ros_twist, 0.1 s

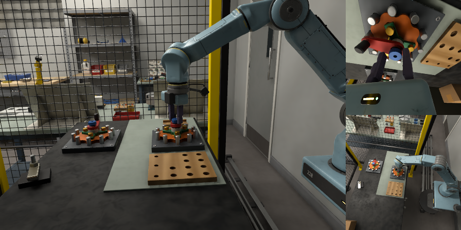R 626 -89 84, 0 0 -100, -49 87 0, 38. Base. Camera 683 694 318, -5 -96 -27, -100 6 -3

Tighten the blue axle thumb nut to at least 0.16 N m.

twist: {linear: {x: -0.019, y: -0.012, z: 0.004}, angular: {x: 0.00, y: 0.00, z: 1.38}}
gripper: {position: 0.038}
cmd_vel: {linear: {x: 0.000, y: 0.000}, angular: {z: 0.00}}
